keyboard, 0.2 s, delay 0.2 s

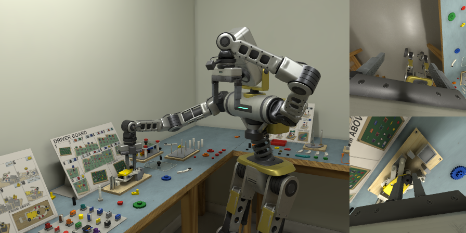R -233 549 1551, 0 100 0, 91 0 43, 23. L 178 167 1129, 0 100 0, -50 0 87, 110. Base. Camera 629, 0 19 98, 100 2 0

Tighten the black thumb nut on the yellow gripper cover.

R> d1 s1 e22 x23
